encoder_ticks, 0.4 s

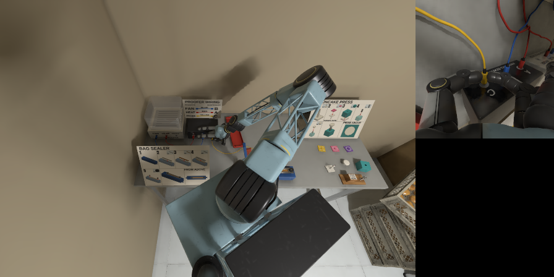R joints 73 79 34 113 -21 3 -97, 556 -211 42, 39 42 -82, 43 70 56, 7, tips 0 -16 157, 30 124 157, 0 14 160, -30 124 157. Torso joints 806. Base. Head -32 57. Camera -1 167 1094, 46 -28 -84, -52 -85 0
2873,2951,2438,3331,1813,2081,942,7,0,-16,157,30,124,157,0,14,160,-30,124,157,806,0,0,2048,1689,2700

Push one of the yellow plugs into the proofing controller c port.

2873,2950,2438,3331,1812,2082,943,9,0,-17,157,30,125,157,0,15,160,-30,125,157,806,0,0,2048,1689,2700
